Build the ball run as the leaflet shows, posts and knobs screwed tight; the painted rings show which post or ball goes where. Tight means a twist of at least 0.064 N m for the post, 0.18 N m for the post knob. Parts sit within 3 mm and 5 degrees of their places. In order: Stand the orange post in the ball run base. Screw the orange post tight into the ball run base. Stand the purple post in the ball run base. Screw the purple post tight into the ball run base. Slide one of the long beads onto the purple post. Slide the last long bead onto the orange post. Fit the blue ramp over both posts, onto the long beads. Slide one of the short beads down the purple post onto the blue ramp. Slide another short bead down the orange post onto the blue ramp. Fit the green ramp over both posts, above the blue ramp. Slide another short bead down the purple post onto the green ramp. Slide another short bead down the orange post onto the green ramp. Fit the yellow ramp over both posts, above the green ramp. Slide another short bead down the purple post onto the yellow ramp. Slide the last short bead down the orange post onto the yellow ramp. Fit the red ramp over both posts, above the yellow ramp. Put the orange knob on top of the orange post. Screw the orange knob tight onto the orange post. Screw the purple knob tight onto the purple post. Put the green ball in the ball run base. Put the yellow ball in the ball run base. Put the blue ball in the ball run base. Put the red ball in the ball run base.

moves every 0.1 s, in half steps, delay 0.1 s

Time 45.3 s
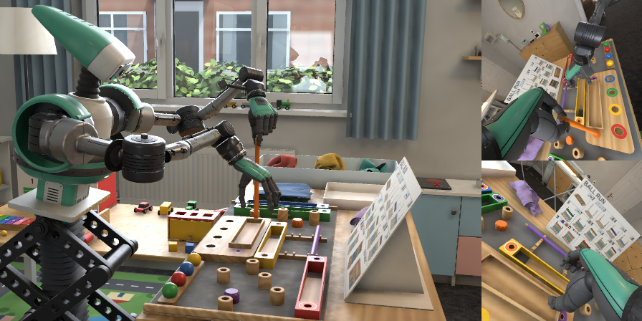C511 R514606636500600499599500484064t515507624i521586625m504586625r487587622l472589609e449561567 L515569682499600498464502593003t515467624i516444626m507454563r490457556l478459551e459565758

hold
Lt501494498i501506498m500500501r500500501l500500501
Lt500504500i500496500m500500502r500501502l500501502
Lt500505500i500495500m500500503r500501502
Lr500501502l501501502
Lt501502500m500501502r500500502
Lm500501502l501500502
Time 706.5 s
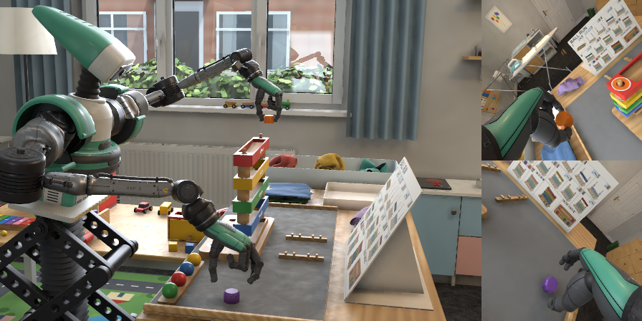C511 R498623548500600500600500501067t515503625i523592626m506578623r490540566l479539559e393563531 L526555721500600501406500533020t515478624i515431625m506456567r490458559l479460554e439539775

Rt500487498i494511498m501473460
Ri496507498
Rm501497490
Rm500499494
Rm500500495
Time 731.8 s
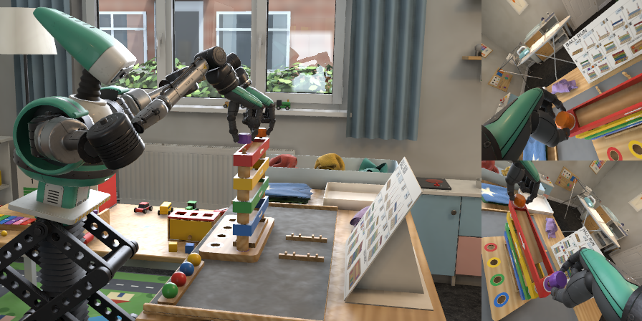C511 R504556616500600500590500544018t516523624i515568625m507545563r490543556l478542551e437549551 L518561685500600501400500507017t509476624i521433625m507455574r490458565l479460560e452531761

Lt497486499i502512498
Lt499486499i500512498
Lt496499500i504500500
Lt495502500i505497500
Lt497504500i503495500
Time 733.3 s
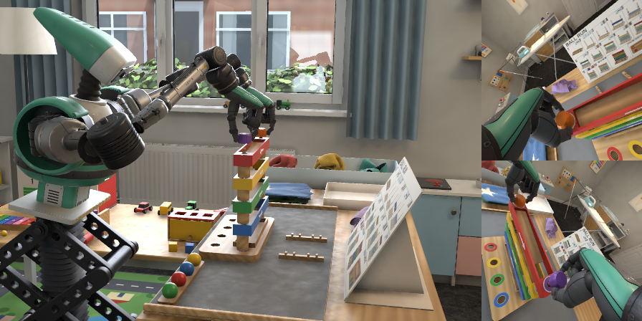C511 R504556616500600500590500544018t515523624i515568625m507545563r490543556l478542551e437549551 L518561685500600501400500507019t516477624i515432625m507455574r490458565l479460560e452531761

Lt495489498i505510498
Lt493488498i506511498
Lt493487499i506512498
Lt494486499i505512498
Lt496485498i503513497
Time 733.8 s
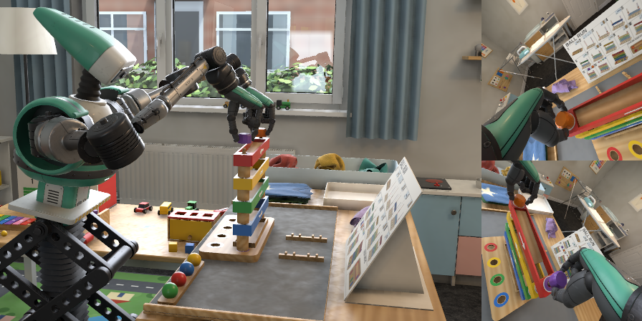C511 R504556616500600500590500544018t515523624i515568625m507545563r490543556l478542551e437549551 L518561684500600501400500507015t505475625i526435625m507455574r490458565l479460560e452531761

Lt498485498i501512497
Lt496497500i504501500
Lt495500500i504498500
L505504504t495502500i504496500
Lt500504500i500494500
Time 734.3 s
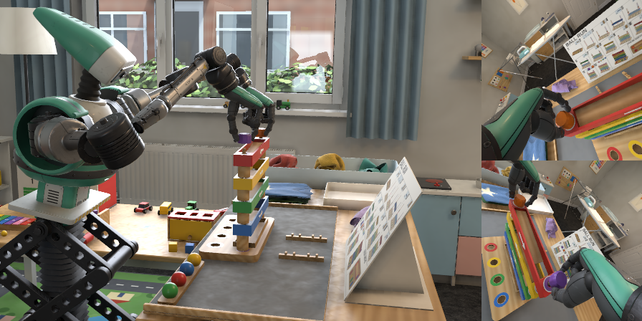C511 R504556616500600500590500544018t515523624i515568625m507545563r490543556l478542551e437549551 L518561685500600501400500507012t496473624i533436625m507455574r490458565l479460560e452531761

Lt509507500i492492500
Lt517508500i485492500
Lt518506499i483495500
Lt512501499i489500500
Lt505494499i496507499
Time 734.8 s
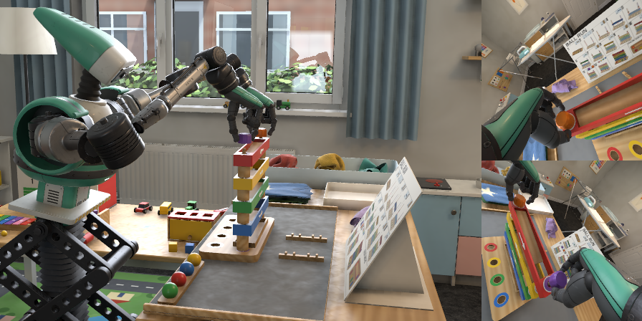C511 R504556616500600500590500544018t515523624i515568625m507545563r490543556l478542551e437549551 L518561685500600501400500507025t514481624i517426625m507455574r490458565l479460560e452531761

Lt501489499i500512499
Lt500488498i501512498
Lt498490498i502510498
hold
Lt497491499
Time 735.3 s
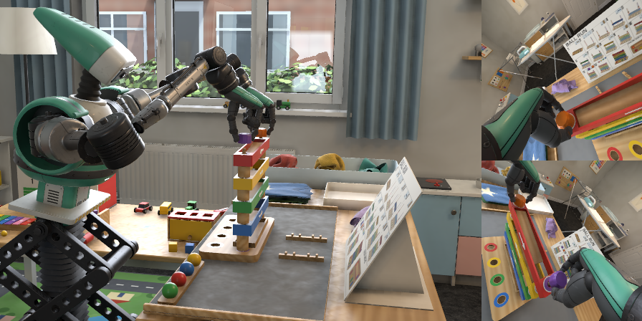C511 R504556616500600500590500544018t515523624i515568625m507545563r490543556l478542551e437549551 L518561685500600501400500507018t516477624i515432625m507455574r490458565l479460560e452531761

Lt497490499i503510498
Lt496490498
Li504510498
Lt497489498
Li503511497
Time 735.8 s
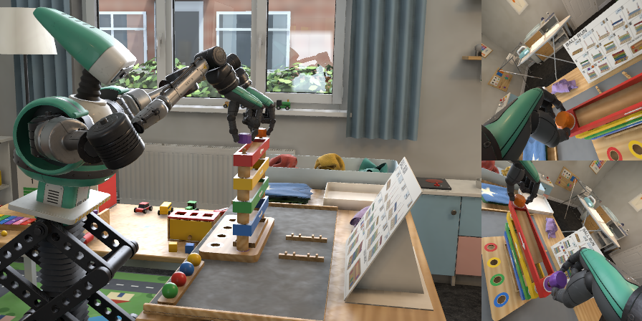C511 R504556616500600500590500544018t515523624i515568625m507545563r490543556l478542551e437549551 L518561685500600501400500507017t510476624i520432626m507455574r490458565l479460560e452531761

Lt499489498
Lt498502500i502498500
Lt498505500i501494500
Lt499505500
Lt503504500i497496500
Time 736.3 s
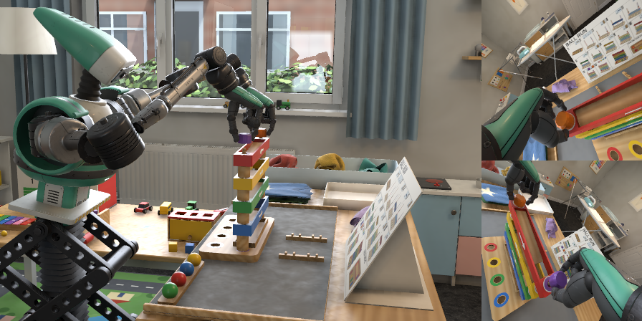C511 R504556616500600500590500544018t515523624i515568625m507545563r490543556l478542551e437549551 L518561685500600501400500507023t507480624i523428625m507455574r490458565l479460560e452531761

Lt507503500i494498500
Lt509501500i492499500
Lt507499500i495501500
Lt504495500i498505500
Lt501490499i500510499
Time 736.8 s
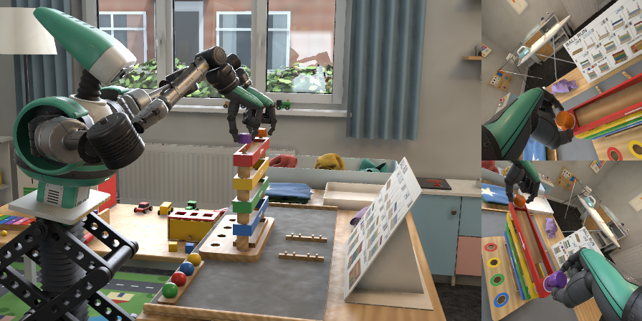C511 R504556616500600500590500544018t515523624i515568625m507545563r490543556l478542551e437549551 L518561685500600501400500507024t517480624i515428625m507455574r490458565l479460560e452531761

Lt500487498i501513498
Lt498489498
Rt499509498
Lt498490498
Lt498490498i502510498
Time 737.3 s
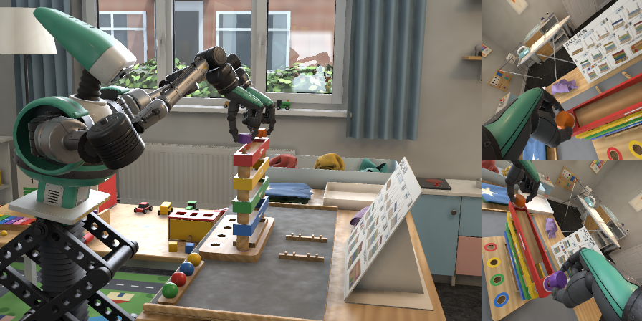C511 R504556616500600500590500544018t514523624i515568625m507545563r490543556l478542551e437549551 L518561685500600501400500507019t516477624i515431625m507455574r490458565l479460560e452531761

hold
Lt497490498
hold
Rt502509498 Li502510497
hold
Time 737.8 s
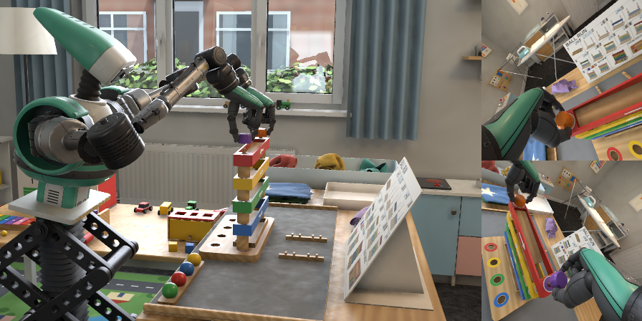C511 R504556616500600500590500544018t514523624i515568625m507545563r490543556l478542551e437549551 L518561684500600501400500507019t514477624i515432625m507455574r490458565l479460560e452531761

Lt500501500i501499500
Lt500504500i500495500
Lt500505500i500495500
L503504502t500503500i499497500
Lt502502500i498498500
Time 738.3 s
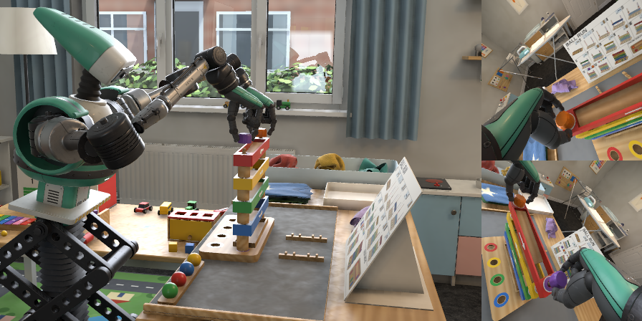C511 R504556616500600500590500544018t515523624i515568625m507545563r490543556l478542551e437549551 L518561685500600501400500507025t514481624i516427625m507455574r490458565l479460560e452531761

Lt503501500
Li498500500
Lt502497500i500503500
Lt501491499i501509499
Lt500487498i501513498
Lt497489498i501512498
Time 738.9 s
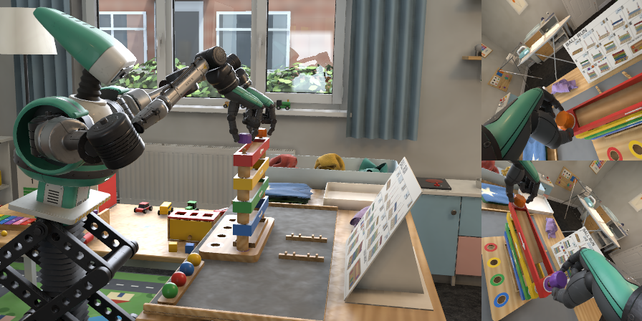C511 R504556616500600500590500544018t515523624i515568625m507545563r490543556l478542551e437549551 L518561685500600501400500507022t517479624i515429625m507455574r490458565l479460560e452531761

hold
hold
hold
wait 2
Li502510498
hold
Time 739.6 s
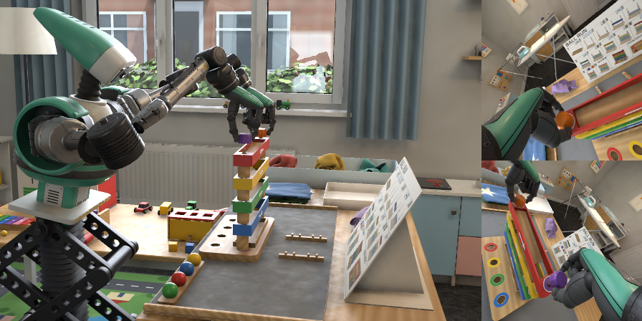C511 R504556616500600500590500544018t515523624i515568625m507545563r490543556l478542551e437549551 L518561684500600501400500507019t516477624i515432625m507455574r490458565l479460560e452531761

hold
Lt501490499i501509498
Lt500495499i500504499
Lt500502500i499498500
Lt500505500i500495500
Li500496500
hold
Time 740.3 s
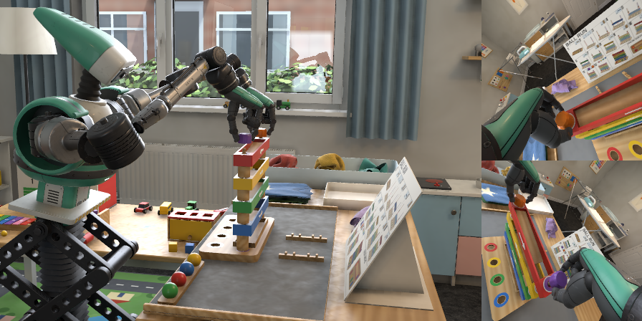C511 R504556616500600500590500544018t515523624i515568625m507545563r490543556l478542551e437549551 L518561685500600501400500507024t516480624i515428625m507455574r490458565l479460560e452531761

Lt499501500
hold
Lt500499500
Li500499500m500501500r500501500
Lt499500500
Lt499500500i500499500
Lr500501501
hold
Rt502508499
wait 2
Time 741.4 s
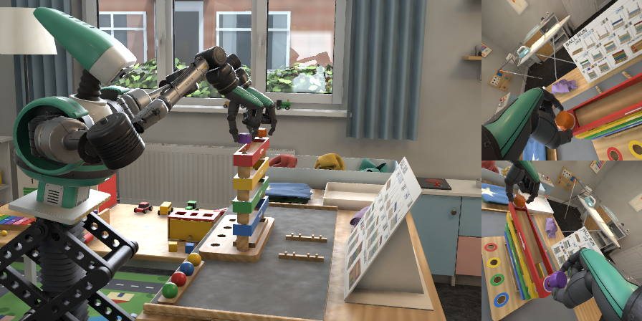C511 R504556616500600500590500544018t516523624i515568625m507545563r490543556l478542551e437549551 L518561685500600501400500507025t515481624i515425625m507456574r490460566l479460560e452531761

Lt500496500i500504500
Lt500495500i500505500
Li500505500
Lt500501500i500505500
Lt500499500i500501500
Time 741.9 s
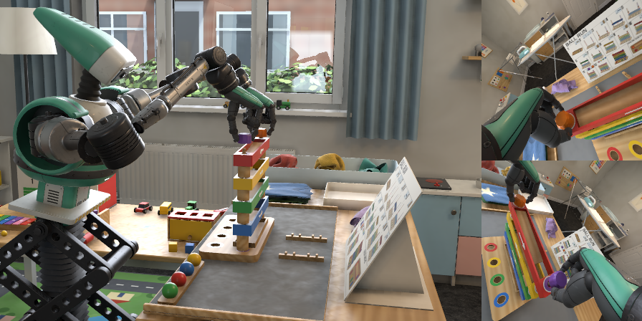C511 R504556616500600500590500544018t516523624i515568625m507545563r490543556l478542551e437549551 L518561685500600501400500507020t515478624i515429625m507456574r490460566l479460560e452531761

Lt501494499i501505499m500500499r500500499l500500499
Lt501492499m500500497r500500497l500500497
Li500506499
Lm500500497r500500497l501500497
Lm500500497r500500497l501499498
Lt500493499i501506499m500500497r500500497l501499498
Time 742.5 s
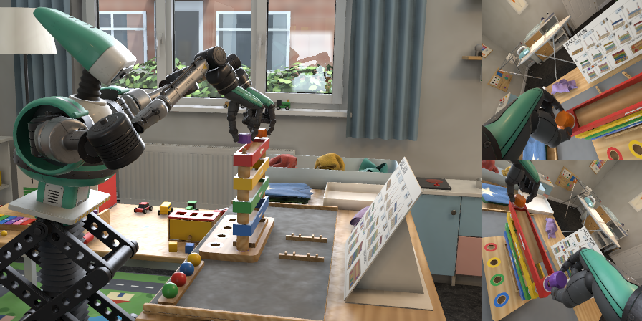C511 R504556616500600500590500544018t516523624i515568625m507545563r490543556l478542551e437549551 L518561685500600501400500507019t515477624i515431625m507456570r490460563l479460556e452531761

Lm500500497r500500497l500500498
Rt500509498i501492498 Li501507499m500500497r500499498l500500498
Lm500500497r500499498
Lt500492498r500499498l500499498
Li501508498r500499498
